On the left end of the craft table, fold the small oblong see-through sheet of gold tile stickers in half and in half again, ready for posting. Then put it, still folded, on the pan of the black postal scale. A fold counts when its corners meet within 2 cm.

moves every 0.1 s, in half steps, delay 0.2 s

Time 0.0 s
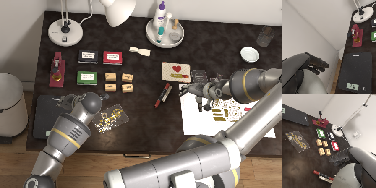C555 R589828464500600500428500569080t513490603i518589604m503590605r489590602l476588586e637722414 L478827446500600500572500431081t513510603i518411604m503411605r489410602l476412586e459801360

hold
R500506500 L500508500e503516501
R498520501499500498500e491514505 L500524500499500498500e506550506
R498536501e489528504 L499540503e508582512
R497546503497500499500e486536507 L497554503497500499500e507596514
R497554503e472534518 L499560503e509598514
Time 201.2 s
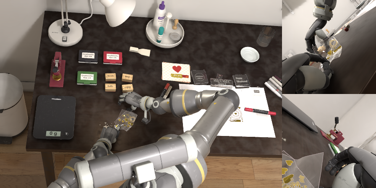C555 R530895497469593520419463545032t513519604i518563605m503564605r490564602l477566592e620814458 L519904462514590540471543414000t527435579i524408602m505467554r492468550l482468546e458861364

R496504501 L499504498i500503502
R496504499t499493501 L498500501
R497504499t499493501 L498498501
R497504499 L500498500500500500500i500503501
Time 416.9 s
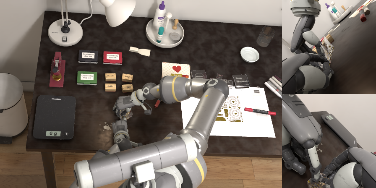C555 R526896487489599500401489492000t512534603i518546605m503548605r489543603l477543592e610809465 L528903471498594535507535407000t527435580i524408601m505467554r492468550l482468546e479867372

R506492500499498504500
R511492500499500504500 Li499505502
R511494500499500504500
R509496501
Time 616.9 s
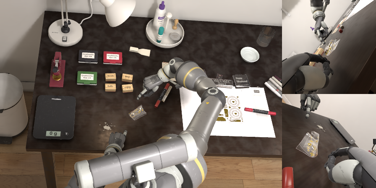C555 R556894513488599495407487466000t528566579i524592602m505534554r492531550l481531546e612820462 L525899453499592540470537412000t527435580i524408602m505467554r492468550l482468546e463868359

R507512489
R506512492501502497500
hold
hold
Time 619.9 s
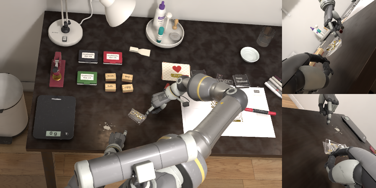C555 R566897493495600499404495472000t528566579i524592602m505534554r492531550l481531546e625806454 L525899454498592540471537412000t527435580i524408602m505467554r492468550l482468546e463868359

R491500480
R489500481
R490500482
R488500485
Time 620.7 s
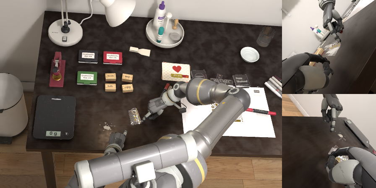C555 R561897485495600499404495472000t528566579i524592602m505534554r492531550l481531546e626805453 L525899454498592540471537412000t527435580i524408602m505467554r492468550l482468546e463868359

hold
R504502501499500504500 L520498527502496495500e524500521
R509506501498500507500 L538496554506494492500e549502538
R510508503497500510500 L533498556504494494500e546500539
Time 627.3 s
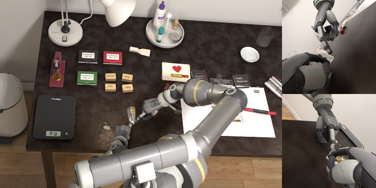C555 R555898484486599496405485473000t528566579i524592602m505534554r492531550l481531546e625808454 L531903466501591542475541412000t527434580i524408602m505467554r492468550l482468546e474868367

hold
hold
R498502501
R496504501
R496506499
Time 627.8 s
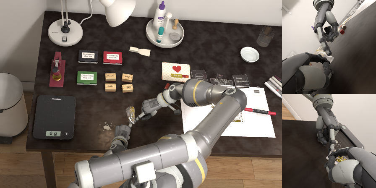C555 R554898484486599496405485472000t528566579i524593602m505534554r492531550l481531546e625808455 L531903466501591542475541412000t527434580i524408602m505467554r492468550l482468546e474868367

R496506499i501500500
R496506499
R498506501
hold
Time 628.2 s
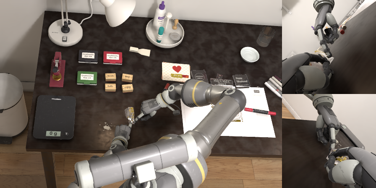C555 R553899484485599496405485472000t528566579i525592602m505534554r492531550l481531546e624809455 L531903466501591542475541412000t527434580i524408602m505467554r492468550l482468546e474868367

hold
Li501504501
R498502501500500500500i499499500
L500502500
R500502500 L500498500
L499494498
R500504500 L497494492i500502501
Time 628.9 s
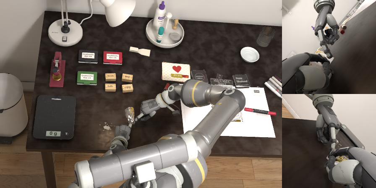C555 R553899484485599496405484472000t528566579i524593602m505534554r492531550l481531546e624809455 L531903466501591542475541412000t527434580i524409602m505467554r492468550l482468546e474868367

L493494487
R500504500 L494494483i500497499
R500504500 L496494476
R500506500 L500492470i500497499
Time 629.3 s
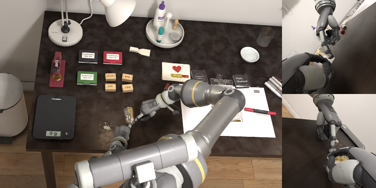C555 R553899484485599496405484472000t528566579i524593601m505534554r492531550l481531546e624810455 L530902464501591542475541412000t527434580i525411603m505467554r492468550l482468546e472868365

R500506500 L501492468
R501506502i500497501 L505494473
L509494482
L506498492
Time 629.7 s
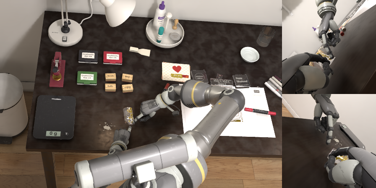C555 R553900484485599496405484473000t528566579i524594601m505534554r492531550l481531546e623810455 L531900457501591542475541412000t527434580i525408602m505467554r492468550l482468546e469870361

Ri499496502
hold
R502504499i499495502 L500500500
hold
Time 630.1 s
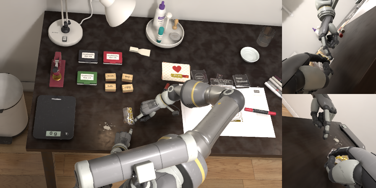C555 R553900484485599496405484473000t528566579i524594601m505534554r492531550l481531546e623810455 L531900456501591542475541412000t527434580i525408602m505467554r492468550l482468546e470871360

L500500500
Ri500495502 L501500510e500494511
Ri500494502 L502502531e507488525
L502504542e515486531
L501506538
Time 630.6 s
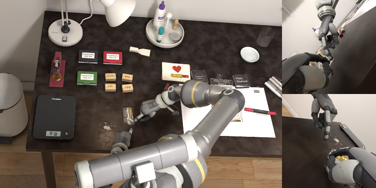C555 R553900484485599496405484473000t528566579i524594601m505534554r492531550l481531546e623810455 L532900459501591542475541412000t527434580i525408602m505467554r492468550l482468546e470869363

L499508528
Ri499494502 L498508518
L498508511
L498508507
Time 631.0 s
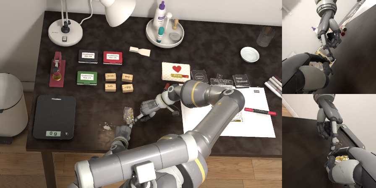C555 R553900484485599495405484473000t528566579i524592602m505534554r492531550l481531546e623810455 L531902465501591542475541412000t527434580i525408602m505467554r492468550l482468546e473868367

L499508503
Ri500495502 L500508500
L500506500
Ri500495502
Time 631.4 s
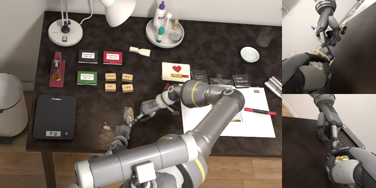C555 R553900484485599496405484473000t528566579i524592602m505534554r492531550l481531546e623810455 L531903466501591542475541412000t527434580i525407602m505467554r492468550l482468546e474868367

Li499502501
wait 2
R501498502
R501492502
R499488504i500496501
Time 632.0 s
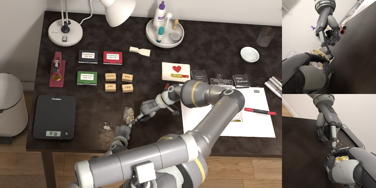C555 R553900484485599495405484473000t528566579i524592602m505534554r492531550l481531546e623810455 L531903466501591542475541412000t527434580i524407602m505467554r492468550l482468546e474868367

R498488505i500501500 Li500503501
R495488510i500504499
R495492515i500504498
R496502514
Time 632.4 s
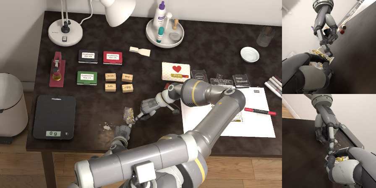C555 R553898485485599496405485473000t528566579i524589603m505534554r492531550l481531546e624809455 L531903466501591542475541412000t527434580i524407602m505467554r492468550l482468546e474868367

R499510509
R499512503 Li500503501
R500512500
R500510500
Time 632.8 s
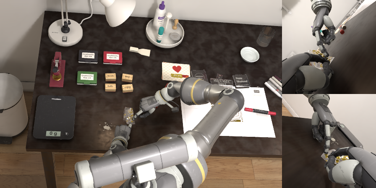C555 R552898488485599496405485472000t528566579i524592602m505534554r492531550l481531546e623811456 L531903466501591542475541412000t527434580i524407602m505467554r492468550l482468546e474868367

R500510500
hold
Ri500499501
Ri501499501
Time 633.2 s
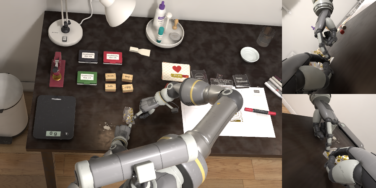C555 R552900488485599496405484473000t528566579i524593601m505534554r492531550l481531546e622812456 L531903466501591542475541412000t527434580i524408602m505467554r492468550l482468546e474868366

hold
Ri501498501
hold
L500496500
Ri500497502 L499492498
L498490494
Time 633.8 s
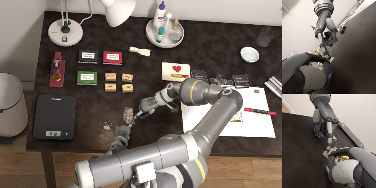C555 R552900488485599496405484473000t528566579i525594601m505534554r492531550l481531546e622812456 L531903466501591542475541412000t527434580i524408602m505467554r492468550l482468546e474868366

L498488488i500499499
L497488480i500498499
R502502499i500496501 L494490470
R502500499 L489492462
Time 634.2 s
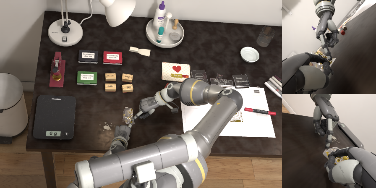C555 R552900488485599496405484473000t528566579i525594602m505534554r492531550l481531546e622812456 L531900463501591542475541412000t527434580i524409602m505467554r492468550l482468546e472868365

R502498499i499496500 L483494457e470504470
R502496499 L478498461e468502469
R504494501 L482500472e477500476
R506492500 L491500486
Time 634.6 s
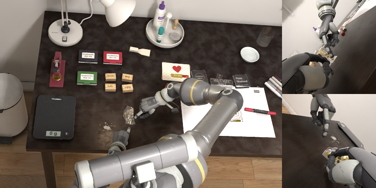C555 R552899488485599496405484473000t528566579i524591602m505534554r492531550l481531546e623811456 L527899454501591542475541412000t527434580i524408602m505467554r492468550l482468546e465870358

R509492501
R509494501i500501500
R511496500i500502500
R513498500
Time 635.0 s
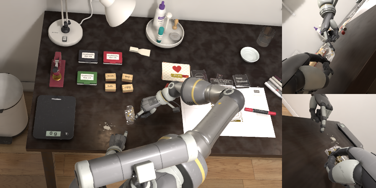C555 R554898488485599496405485472000t528566579i524590602m505534554r492531550l481531546e624809455 L526899452501591542475541412000t527434580i524408602m505467554r492468550l482468546e464869357

R515498501i500501500
R517500500
R519500500
R521498499
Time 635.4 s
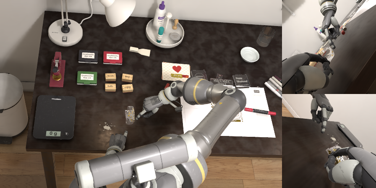C555 R557897488485599496405485472000t528566579i524592602m505534554r492531550l481531546e625808455 L526899453501591542475541412000t527434580i524408602m505467554r492468550l482468546e464869357

R525496498
R528494496
R524494496
R512498498
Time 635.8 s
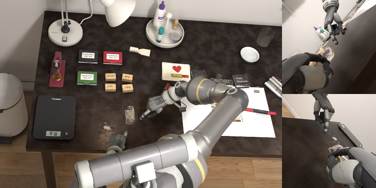C555 R563896487485599496405485473000t528566579i524592602m505534554r492531550l481531546e626805453 L526899453501591542475541412000t527434580i524408602m505467554r492468550l482468546e464869357

hold
hold
hold
L483500500500492500500
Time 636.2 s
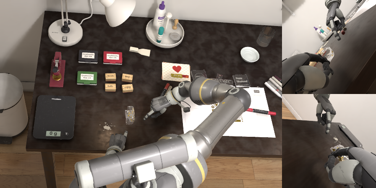C555 R564896487485599496405485473000t528566579i524592602m505534554r492531550l481531546e627804453 L526899453501591542475541412000t527434580i524408602m505467554r492468550l482468546e464869357

L468502499500486500500
L476502498500490500500
hold
hold
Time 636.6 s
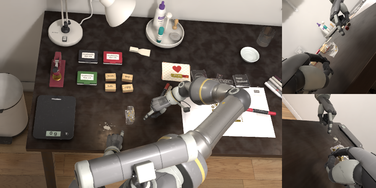C555 R564896487485599496405485473000t528566579i524592602m505534554r492531550l481531546e627804453 L521899452498591542481541411000t527434580i524408602m505467554r492468550l482468546e464870355

L500500500
R496496501
R484478502502500493500
R469460502504500486500
R463462503
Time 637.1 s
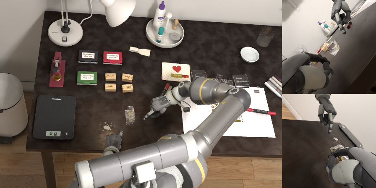C555 R563895487486599496405485473000t528566579i524592602m505534554r492531550l481531546e627803453 L521899452498591542481541411000t527434580i524408602m505467554r492468550l482468546e464871354

R461476503501500497500
R463492503
R466502501
R478508499
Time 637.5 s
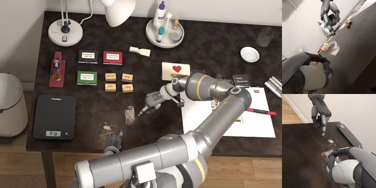C555 R556888488492600498404491472000t528566579i524592602m505534554r492531550l481531546e626804453 L521899452498591542481541411000t527434580i524408602m505467554r492468550l482468546e464871354

R489512500
R494512500
R491512499
R490514497
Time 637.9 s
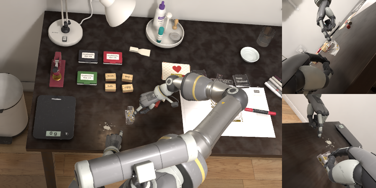C555 R551890488492600498404491472000t528566579i524592602m505534554r492531550l481531546e624807455 L521899452498591542481541411000t527434580i524408602m505467554r492468550l482468546e464871354

R491514499
hold
hold
hold
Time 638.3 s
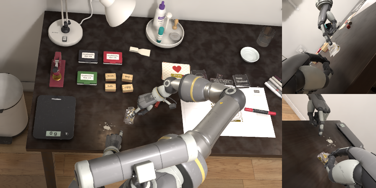C555 R549893488492600498404491472000t528566579i524592602m505534554r492531550l481531546e623809456 L521899452498591542481541411000t527434580i524408602m505467554r492468550l482468546e464871354

L508500529500508500500
L518502557500514500500
Ri501500500 L520504563
L518506551
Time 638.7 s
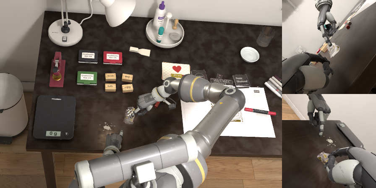C555 R549893488492600498404491472000t528566579i524592602m505534554r492531550l481531546e623809455 L523899457500591542478541412000t527434580i524408602m505467554r492468550l482468546e465868360

L511508536
L505512521500502500500e511492519
L501514510e503496509
L501510504e505502502
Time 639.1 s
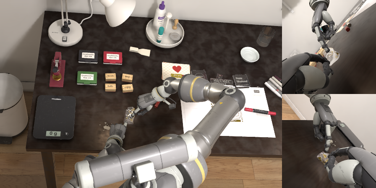C555 R549893488492600498404491472000t528566579i525592602m505534554r492531550l481531546e623809455 L526901467501591541475540412000t527434580i524408602m505467554r492468550l482468546e470866367

Ri499500500 L500508500e504504499
L500506500e502502499
R502492499
R504484499
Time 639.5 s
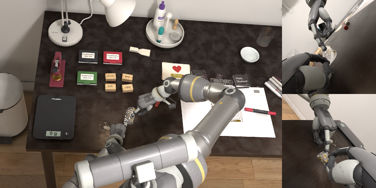C555 R549893488492600498404491472000t528566579i524592602m505534554r492531550l481531546e623809456 L526903468501591542475541412000t527434580i524408602m505467554r492468550l482468546e471867367

R509482497
R516484497
R524490496 Li500501501
R528500496
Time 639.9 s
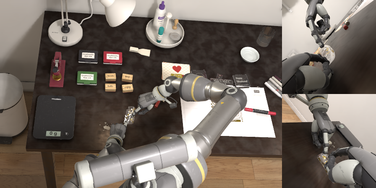C555 R551889487492600498404491472000t528566579i524592602m505534554r492531550l481531546e625805454 L526903468501591542475541412000t527434579i524407601m505467554r492468550l482468546e471867367

R524512496
R516520497 Li500502501
R508520497
R502518499 Li500503501
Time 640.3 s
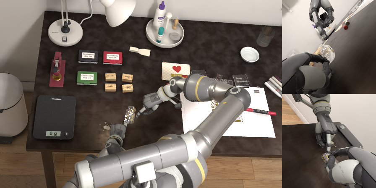C555 R556890486492600498404491472000t528566579i524592602m505534554r492531550l481531546e626804453 L526903467501591542475541412000t527434579i524406602m505467554r492468550l482468546e471867367

hold
R498504501
hold
R500500500 Li500503501
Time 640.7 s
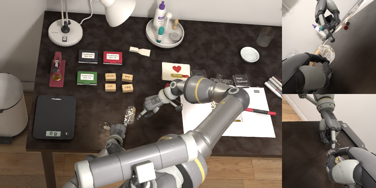C555 R557893486492600498404491472000t528566579i524592602m505534554r492531550l481531546e626805454 L526903468501591542475541412000t527434579i524407602m505467554r492468550l482468546e471867367

R501498502
R501488504500504500500 Li500504501
R498476507500506500500
R484478508500504500500
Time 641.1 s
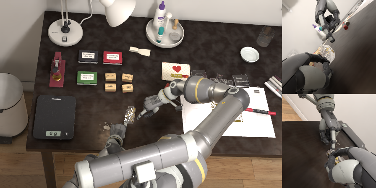C555 R557892486492600498404491473000t528566579i524592602m505534554r492531550l481531546e626804453 L526903468501591542475541412000t527434579i524407602m505467554r492468550l482468546e471867367

R471486508
R467496508
R471504508
R479510505 Li501503501
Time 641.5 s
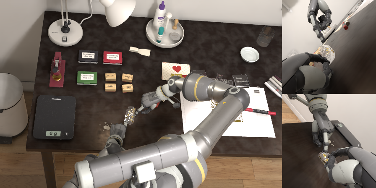C555 R551889488492600498404491475000t528566579i524592602m505534554r492531550l481531546e625805454 L526903468501591542475541412000t527434579i524408602m505467554r492468550l482468546e471867367

R488514502
R496516499
R500516500
R500516500
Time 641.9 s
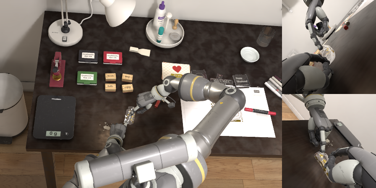C555 R549892489492600498404491475000t528566579i524592602m505534554r492531550l481531546e623809456 L526903468501591542475541412000t527434579i525408602m505467554r492468550l482468546e471867367

R502516499
R503510501 Li500503502
hold
hold
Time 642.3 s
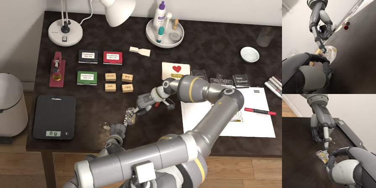C555 R549895489492600498404491475000t528566579i524593602m505534554r492531550l481531546e623810456 L526903468501591542475541412000t527434579i525407602m505467554r492468550l482468546e471867367

hold
R498506501i501500500
R497510499 Li500503501
R496514499
R496514501 Li499504501
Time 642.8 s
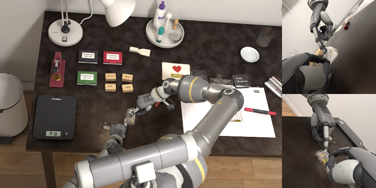C555 R549896489492600498404491475000t528566579i524593602m505534554r492531550l481531546e622811456 L526903467501591542475541412000t527434580i525407602m505467554r492468550l482468546e471867367

R496514501i500499500 Li499504500
R496512499
R497512499
R500510500 Li500503501
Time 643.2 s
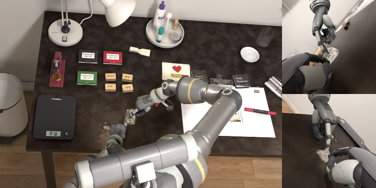C555 R548898489491600498404491475000t528566579i524592602m505534554r492531550l481531546e621813457 L526903467501591542475541412000t527434580i524408602m505467554r492468550l482468546e471867367

hold
R500504500
Ri500499501
Li501503501
hold
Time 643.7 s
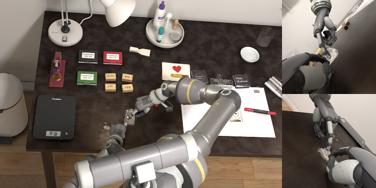C555 R548899489491600498404491475000t528566579i524593602m505534554r492531550l481531546e621813457 L526903467501591542475541412000t527434580i524408602m505467554r492468550l482468546e471867367

L497498499i501502502
L497492497
L498488494
L499484490i500501500
L500482483i500498499
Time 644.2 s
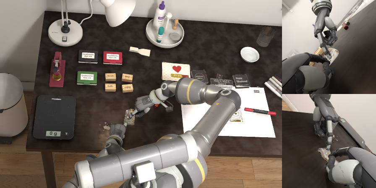C555 R548899489491600498404491475000t528566579i524593602m505534554r492531550l481531546e621813457 L526902467501591542475541412000t527434580i525410603m505467554r492468550l482468546e470866366

L502484480
R498502501 L502488480
R496502499i500498501 L502492482
R494502500
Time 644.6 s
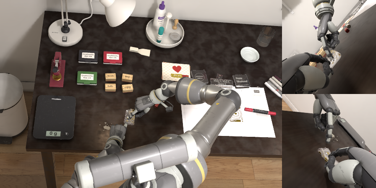C555 R547899489491600498404491475000t528566579i524593602m505534554r492531550l481531546e621813457 L526898462501591542475541412000t527434580i525408602m505467554r492468550l482468546e467867364

R494502500
R494502500 L500502500
R494502500i499498500
R494502502
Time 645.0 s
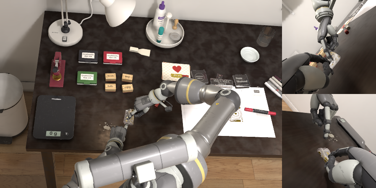C555 R546899489491600498404491475000t528566579i525592602m505534554r492531550l481531546e621814457 L526898461501591542475541412000t527434580i525408602m505467554r492468550l482468546e467867363

R496502501 L500500500
hold
Ri499499501
hold
